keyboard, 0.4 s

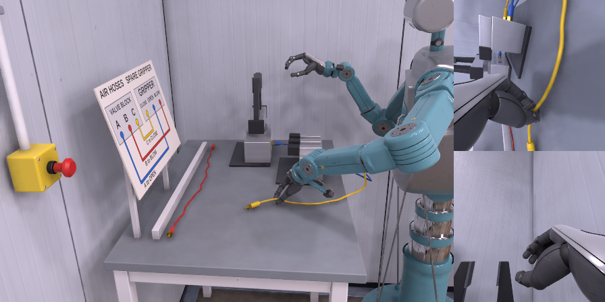R 241 308 1665, -90 34 -27, -43 -73 53, 26, tips 15 26 125, 21 67 126, 4 67 125. L 134 618 1158, -58 81 8, -15 -1 -99, 0, tips 15 -41 125, 21 -50 125, 4 -53 126. Base. Camera 1520, -2 36 93, 100 5 0

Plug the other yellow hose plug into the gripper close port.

R> x1 L> r5 z28 thumb -2 32 5 index 0 -29 4 middle 0 -21 2
